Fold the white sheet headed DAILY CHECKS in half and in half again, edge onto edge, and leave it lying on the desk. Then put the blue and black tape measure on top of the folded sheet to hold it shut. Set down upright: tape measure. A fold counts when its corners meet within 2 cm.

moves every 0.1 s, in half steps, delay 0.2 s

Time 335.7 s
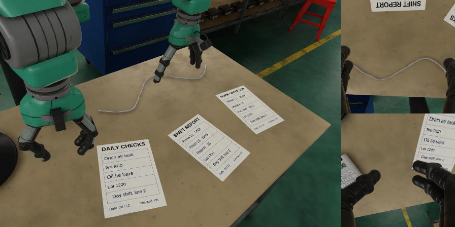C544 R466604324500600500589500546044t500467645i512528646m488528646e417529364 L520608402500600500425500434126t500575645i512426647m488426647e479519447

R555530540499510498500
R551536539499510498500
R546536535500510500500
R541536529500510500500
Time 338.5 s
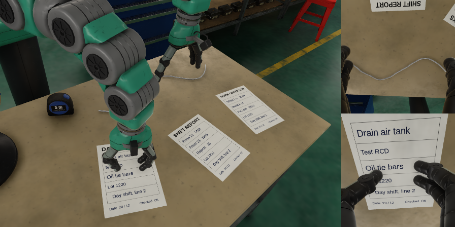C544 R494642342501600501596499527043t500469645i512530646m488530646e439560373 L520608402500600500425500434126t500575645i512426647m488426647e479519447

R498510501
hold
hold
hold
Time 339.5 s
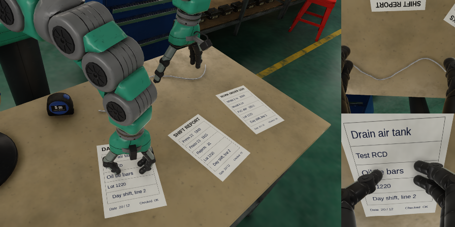C544 R494645342502600501596498527043t500469645i512530646m488530646e439561372 L520608402500600500425500434126t500575645i512426647m488426647e479519447

R500504500
R500504500
R500504500
R500504500
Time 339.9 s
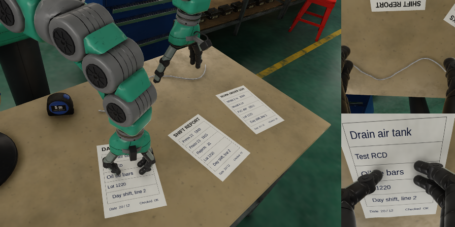C544 R494646342502600501596498527043t500469645i512530646m488530646e439561372 L520608402500600500425500434126t500575645i512426647m488426647e479519447

R500504500
R500506500
hold
R500500500
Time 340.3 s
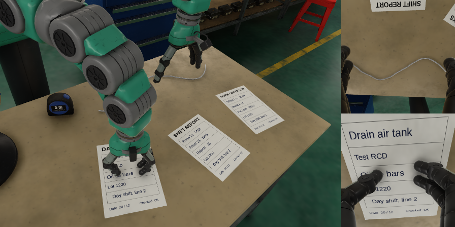C544 R494647342502600501596498527043t500469645i512530646m488530646e439561372 L520608402500600500425500434126t500575645i512426647m488426647e479519447

hold
Rt500499500
hold
hold
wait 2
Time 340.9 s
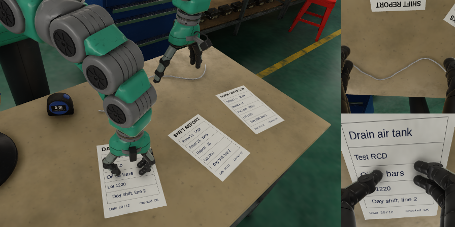C544 R494647342502600501596498527043t500469645i512530646m488530646e439561372 L520608402500600500425500434126t500575645i512426647m488426647e479519447

R500502500
R500504500t500500501
R500506500
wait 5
Rt500499500
hold
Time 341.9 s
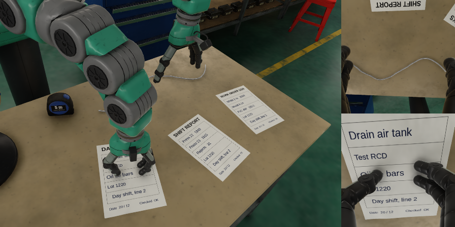C544 R494647342502600500596498527044t500469645i512530646m488530646e439562373 L520608402500600500425500434126t500575645i512426647m488426647e479519447

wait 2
Rt500506500i500494500m500494500
Rt500508500i500493500m500493500
Rt500504500i500498500m500498500
Rt500507499i500495499m500495499
Rt500509498i500494499m500494499
Rt500508498
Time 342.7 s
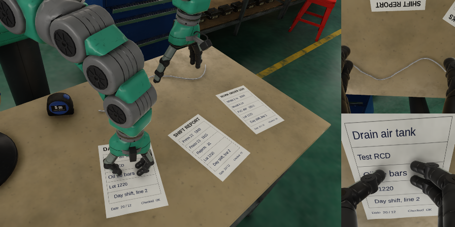C544 R493647342501600500596498527034t500474645i512525646m488525646e439562372 L520608402500600500425500434126t500575645i512426647m488426647e479519447

Rt500506499i500495499m500495499
R500504500t500505499i500496499m500495499
Ri500496499
Ri500496500
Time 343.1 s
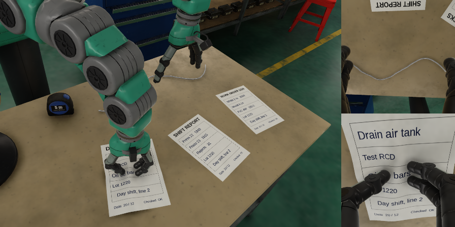C544 R494647342502600500596498527022t500481644i512520646m488520646e439562372 L520608402500600500425500434126t500575645i512426647m488426647e479519447

Rt500503500m500497500
Rt500503500i500497500m500497500
hold
R500504500t500501500
R500506500t500500501i500499500m500499500
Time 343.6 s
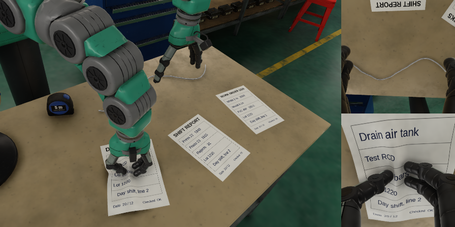C544 R494647342502600501596498527013t500485643i512515645m488515645e439562372 L520608402500600500425500434126t500575645i512426647m488426647e479519447

Rt500499501i500500501m500501500
Rt500495502i500504501m500504501
R500504500t500490502i500508501m500508501
Rt500489502i500509501m500509501
Rt500489502i500508501m500507501
Rt500490502i500506501
R497504500t500490502i500505501
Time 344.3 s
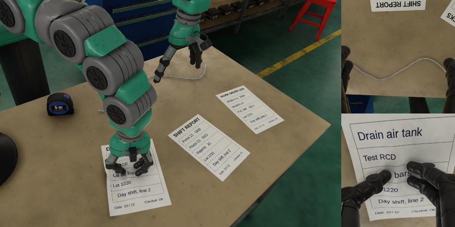C544 R494647342502600501596498527021t500482644i512520646m488520646e439562372 L520608402500600500425500434126t500575645i512426647m488426647e479519447

Rt500490502i500505501
R500504500t500491502
R500504500t500492502
R498504501500498500500i500501500
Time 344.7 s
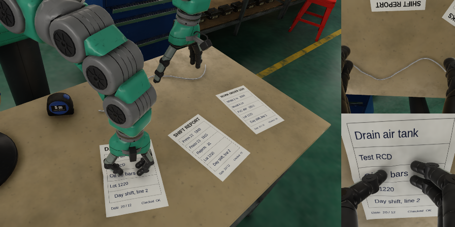C544 R494647342502600500596498527032t500476645i512525647m488524647e439561372 L520608402500600500425500434126t500575645i512426647m488426647e479519447

R497504505500496500500t500501500i500496499m500497499
R497504510500494500500t500509498i500492498m500494498
R497504512502494499500t500515496i500488497m500490497
R498502514502492499500t500514496i500490497m500491498
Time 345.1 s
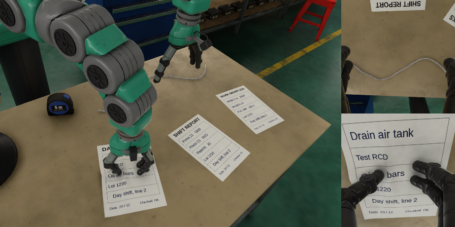C544 R494647342502600500596498529037t500472646i512527647m488524646e439561373 L520608402500600500425500434126t500575645i512426647m488426647e479519447

R500502516500490500500t500494502i500504501m500505502
R498504520500490500500t500490503
R496506521500490500500m500508502
R495506519500490500500t500494502
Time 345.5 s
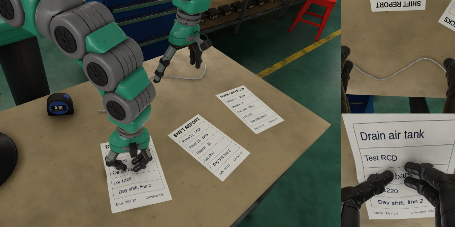C544 R493647345502600501594498534016t500484643i512517644m488517645e439559374 L520608402500600500425500434126t500575645i512426647m488426647e479519447

R496506521500488500500t500494502m500503501
R497508522502488499500t500493502i500502501m500504501
R497508522503488500500t500493502
R496508524501488502500t500494502m500502500
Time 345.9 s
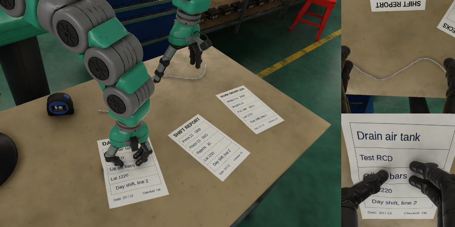C544 R492647348502600500591498541028t500478644i512523646m488523646e439555377 L520608402500600500425500434126t500575645i512426647m488426647e479519447

R494506525500488500500m500501500
R496506524502488499500
R496506521503490500500m500499500
R496506521503490500500
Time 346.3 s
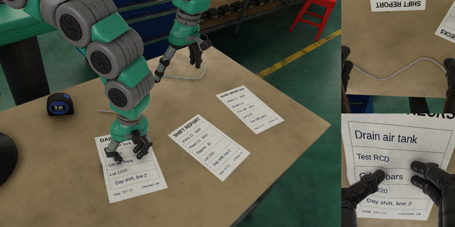C544 R492647354502600500587499550035t500473645i512525647m488526647e439552380 L520608402500600500425500434126t500575645i512426647m488426647e479519447

R497506518502490499500t500499501
R497504518502490499500t500500501
R498504517502492499500t500501501
R498504514502494499500
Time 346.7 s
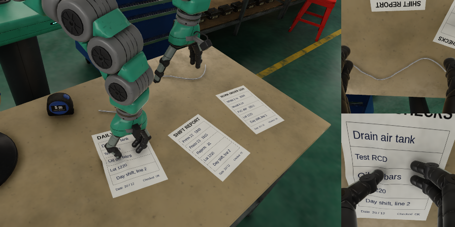C544 R491647357501600501582499557037t500471646i512525647m488525647e438550383 L520608402500600500425500434126t500575645i512426647m488426647e479519447

R499502511502494499500t500502500
R499502508t500502500
Rt500503499
hold
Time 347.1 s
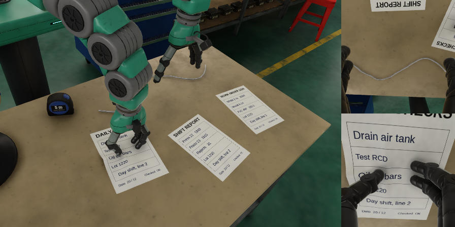C544 R491647360501600501579498561036t500472647i512525647m488525647e438549385 L520608402500600500425500434126t500575645i512426647m488426647e479519447

hold
hold
R501488502500496500500
R501474502498494501500
R499464498498492501500
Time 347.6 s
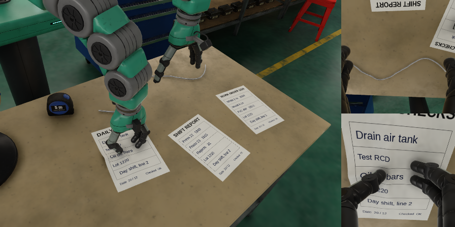C544 R490647361502600501579498561033t500474646i512525647m488525647e438549385 L520608402500600500425500434126t500575645i512426647m488426647e479519447

R496460495498490501500
R497458492498488501500
R497458492500484503500
R494458489501480502500
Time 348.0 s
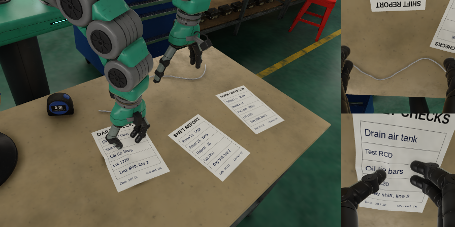C544 R490640361501600500575499566033t500474646i512525647m488525647e437544386 L520608402500600500425500434126t500575645i512426647m488426647e479519447

R492460486500478500500
R488462482500476500500
R487464480500476500500 L499500498
R484464477500474500500 L494504492
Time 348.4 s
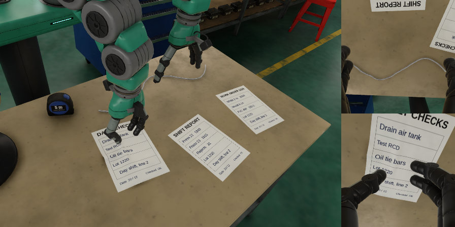C544 R489631358500600500565500576033t500474646i512525647m488525647e435540385 L520608402500600500425500434126t500575645i512426647m488426647e479519447

R482466474501472502500 L490508485500502500500
R478468469501472502500 L487512477500504500500
R478472469500472500500 L484514474500504500500
R478474469500472500500 L480514472500504500500
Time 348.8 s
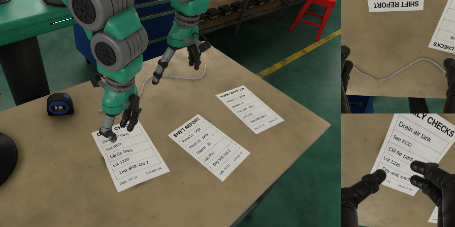C544 R486624354500600500552500586033t500474646i512525647m488525647e431536382 L519608401500600500425500434126t500575645i512426647m488426647e478520445

R478476472500470500500 L478516472500504500500
R475480472500472500500 L477520467500504500500
R476482473500472500500 L474522464500504500500
R475482472501472502500 L472524461500506500500
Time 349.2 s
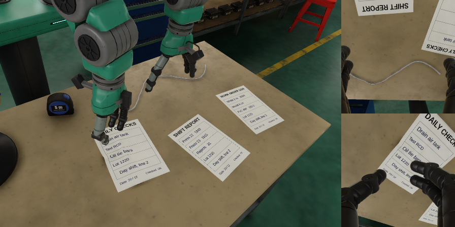C544 R481618348500600500532500595033t500474646i512525647m488525647e427533378 L515611395500600500423500436126t500575645i512426647m488426647e476523441

R473482473501472502500 L473524460500506500500
R473484473500474500500 L475524459499506498500
R476484473500474500500 L475522456497506500500
R476486473500476500500 L472520456498506501500
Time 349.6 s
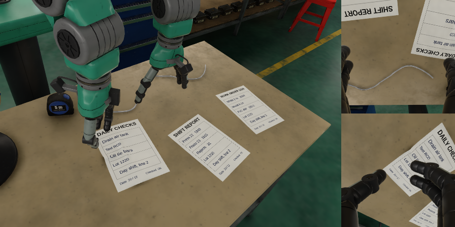C544 R476614342500600500511500599033t500474646i512525647m488525647e423531374 L510616388500600501421500439126t500575645i512426647m488426647e473528435

R477488475500476500500 L472522456500506500500
R476490476500478500500 L471524457500506500500
R477492477500480500500 L471522457499506498500
R479492481500482500500 L472520458497506500500
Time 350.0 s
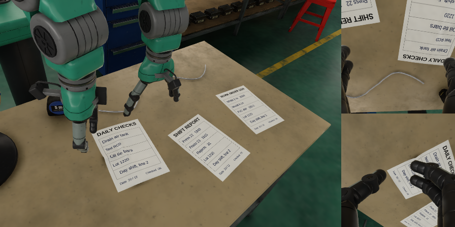C544 R470610336500600500490500600033t500474646i512525647m488525647e419529371 L503621377500600500418500443126t500575645i512426647m488426647e470534428

R482494484500484500500 L474520462
R484496487500486500500 L478520466500504500500
R487496487500488500500 L479518468500504500500
R492498493 L480516472500504500500
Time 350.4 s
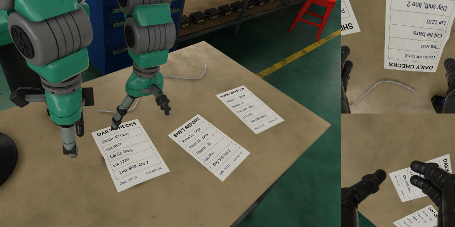C544 R465609331500600500477500597033t500474646i512525647m488525647e415528368 L497626368500600500416500446126t500575645i512426647m488426647e468541422

L482514474499504498500
L486512476497504500500
L488510479
L493506488500502500500
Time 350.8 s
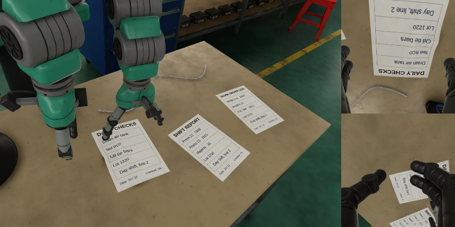C544 R463608330500600500472500596033t500474646i512525647m488525647e414528367 L493629362500600500414500449126t500575645i512426647m488426647e465547417

hold
hold
hold
hold
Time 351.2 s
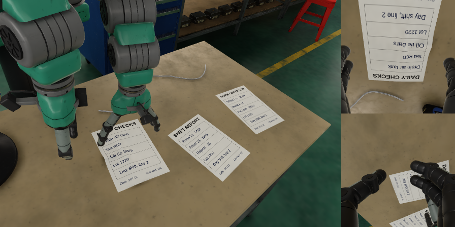C544 R463608330500600500472500596033t500474646i512525647m488525647e414528367 L491631359500600500413500450126t500575645i512426647m488426647e465550415

L500506500t500497500i500501500m500501500
L502512499t500491503i500507502m500507502
L502516499t500498500i500502500m500502500
L500518500t500495502i500505502m500505502
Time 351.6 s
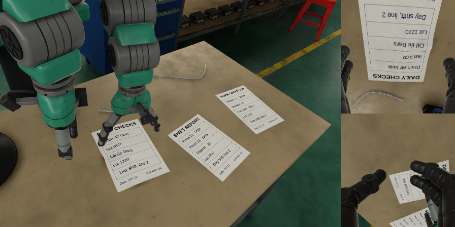C544 R463608330500600500472500596033t500474646i512525647m488525647e414528367 L491631359500600500413500450126t500574646i512426647m488426647e465550415

L500522500t500484503i500512503m500512503
L502524499500498500500t500499500i500501500m500501500
L502526499t500492501i500507501m500507501
L502528499t500510496i500494497m500494497
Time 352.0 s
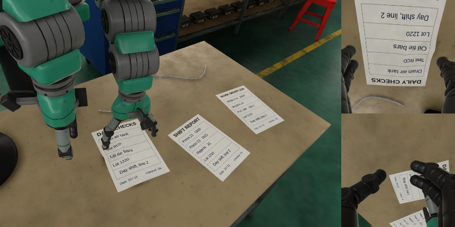C544 R463608330500600500472500596033t500474646i512525647m488525647e414528367 L491636359500600500413500450109t500562649i512436649m488436649e465552415

L502528499t500508497
L500528500
L500526500i500497499m500497499
L500522500
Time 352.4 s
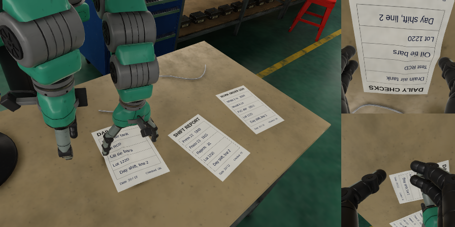C544 R463608330500600500472500596033t500474646i512525647m488525647e414528367 L492641359500600500414500450120t500569646i512432647m488432647e465556414

L500518500
L500514500
L499506498499500498500
hold
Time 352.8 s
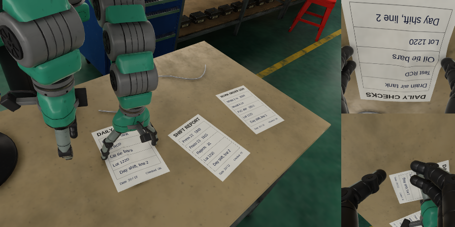C544 R463608330500600500472500596033t500474646i512525647m488525647e414528367 L492646359500600500414500450124t500571645i512430647m488430647e466559414

hold
L502500499
hold
hold
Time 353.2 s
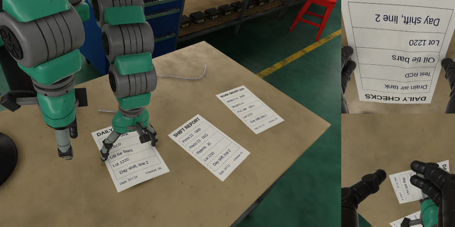C544 R463608330500600500472500596033t500474646i512525647m488525647e414528367 L492646358500600500414500450124t500571645i512430647m488430647e465559414

L500502500
hold
L500504500
L500506500
L500506500
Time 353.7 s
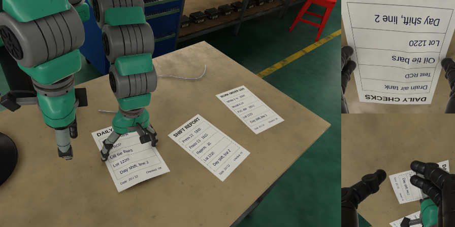C544 R463608330500600500472500596033t500474646i512525647m488525647e414528367 L492646358500600500414500450124t500571645i512430647m488430647e465559414

L500504500
L500504500
L500506500
hold
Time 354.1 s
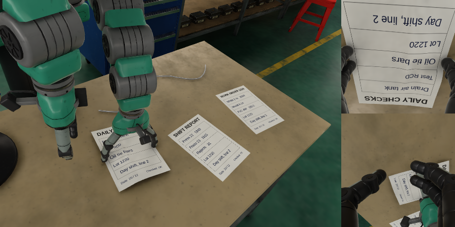C544 R463608330500600500472500596033t500474646i512525647m488525647e414528367 L492647358500600500414500450124t500571645i512430647m488430647e465560413

hold
hold
Lt500499500
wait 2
Lt500499501
Lt500494501i500505500m500505500
Lt500487504i500510503m500510503
Lt500474504i500519504m500519504
Lt500464503i500526504m500527504
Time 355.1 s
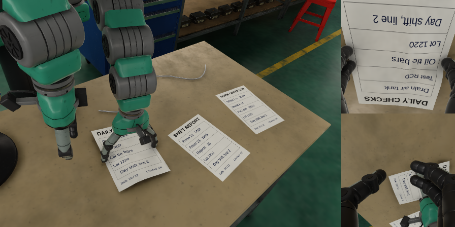C544 R463608330500600500472500596033t500474646i512525647m488525647e414528367 L492647358500600500414500450123t500571645i512431646m488431646e465560413

Li500523502
Lt500477499i500515500m500516500
Lt500491498i500505499m500505499
Lt500501498i500499498m500500498
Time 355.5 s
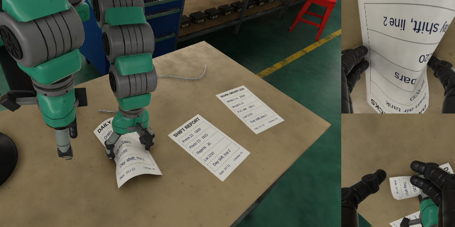C544 R463608330500600500472500596033t500474646i512525647m488525647e414528367 L492646358500600499413500450077t500546649i512453650m488452650e465559414

Lt500504498i500499498m500500498
Lt500503498i500501498m500501498
L498508501t500504499i500500499m500501499
L498506501t500510500i500495500m500495500
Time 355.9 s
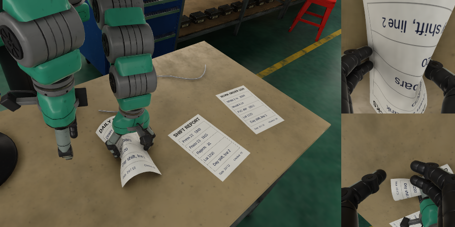C544 R463608330500600500472500596033t500474646i512525647m488525647e414528367 L492647358501600500414501450066t500538647i512456648m488456648e465559413

Lt500517500i500488500m500488500
L498504501t500518500i500485500m500485500
Li500486499m500485499
R500500500 Li500493499m500488499
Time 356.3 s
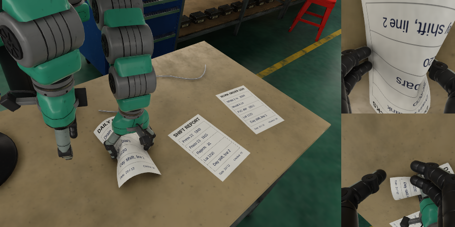C544 R463608330500600500472500596033t500474646i512525647m488525647e414528367 L492647358501600500413501450078t500548646i512453647m488453647e465560413

Li500498500m500492499
Lt500501500m500495499
Lm500500499
L500504500i500501500m500503500
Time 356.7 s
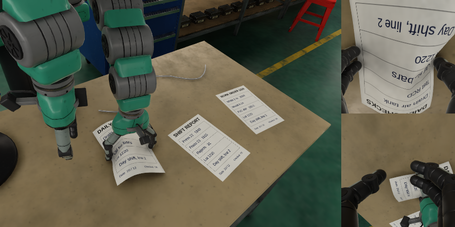C544 R463608330500600500472500596033t500474646i512525647m488525647e414528367 L492647358501600500414501450104t500560646i512440646m488438646e465560413

Lm500504501
hold
hold
hold
L500506500t500497500i500505500m500504500
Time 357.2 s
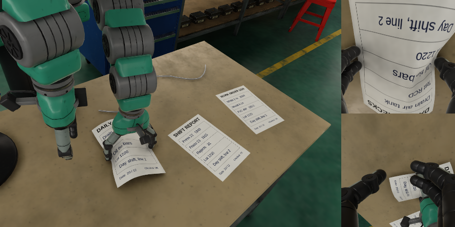C544 R463608330500600500472500596033t500474646i512525647m488525647e414528367 L492647358500600500414500450104t500561646i512440646m488439646e465560413

Lt500496500m500505500
Li500505500m500506500
Lt500495500
L498504501
Lt500498501i500503501
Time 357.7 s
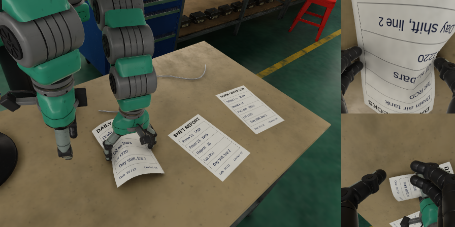C544 R463608330500600500472500596033t500474646i512525647m488525647e414528367 L492647358501600500414500450101t500560645i512443646m488442646e465560413

Lt500486501i500513501m500513501
Lt500476501i500521501m500521501
Lt500479500i500518500m500518500
Li500512499
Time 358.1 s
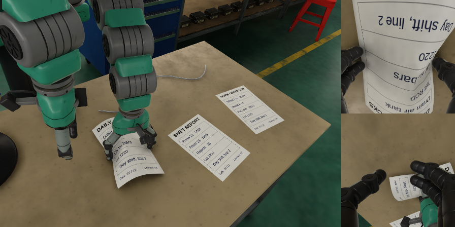C544 R463608330500600500472500596033t500474646i512525647m488525647e414528367 L492647358501600500414500450094t500557646i512445646m488445646e465559413

L501504502t500492499i500507499m500507499
Lt500494499i500506500m500505500
L500502500502500499500t500490498i500510499m500510499
Lt500491498i500510499m500510499
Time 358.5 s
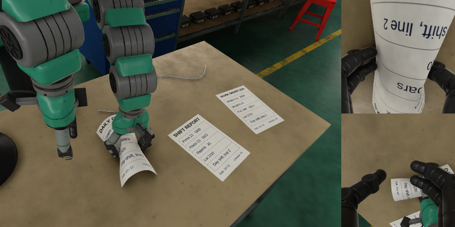C544 R463608330500600500472500596033t500474646i512525647m488525647e414528367 L492647358500600499414500450058t500538646i512464646m488463646e466559414

Lt500492499i500509499m500509499
L500502500t500494500i500507500m500507500
Lt500495500i500506500m500506500
Lt500495500i500505500m500506500
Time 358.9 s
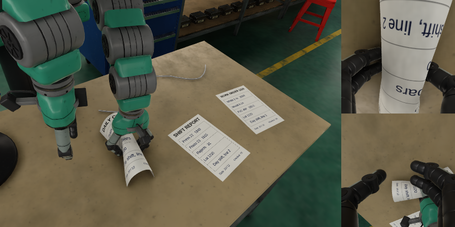C544 R463608330500600500472500596033t500474646i512525647m488525647e414528367 L492647358501600500414501450038t500528644i512474645m488473645e465560413

Lt500495499i500505499m500505499
Lt500495500i500505500m500505500
Lt500498500i500503500m500503500
L500502500t500500501i500501501m500501501
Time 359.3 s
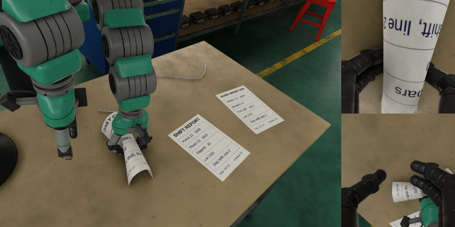C544 R463608330500600500472500596033t500474646i512525647m488525647e414528367 L492647358501600500414500450026t500523644i512480645m488479645e465560413

hold
Lt500501501
hold
L500504500t500502501
hold
Li500499501m500499501
Lt500500501i500501500m500501500
Lt500497499i500503499m500503499
Lt500496499i500504499m500504499
Lt500496499
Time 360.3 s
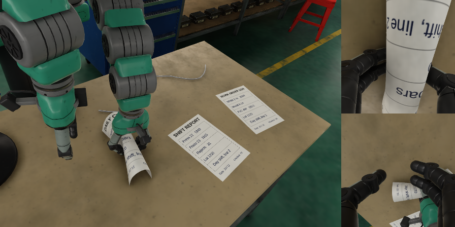C544 R463608330500600500472500596033t500474646i512525647m488525647e414528367 L492647358501600500414500450021t500521644i512483646m488482646e465560413

hold
Lt500497500
Li500501500m500501500
Li500502500m500502500
Lt500498500
Lt500498500
Lt500497500i500502500m500501500
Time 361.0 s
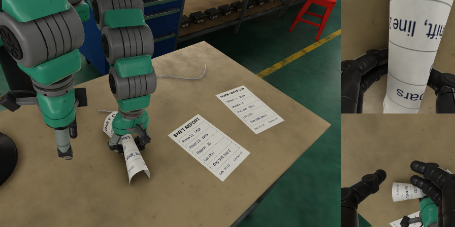C544 R463608330500600500472500596033t500474646i512525647m488525647e414528367 L492647358500600500414500450012t500517644i512488645m488487645e465560413

Lm500502500
hold
Lt500498500i500502500m500502500
Lt500498500
L500500500t500495498i500504499m500503499
Lt500490497i500507498m500507498
L500502500t500490496i500508497m500508497
Lm500507498
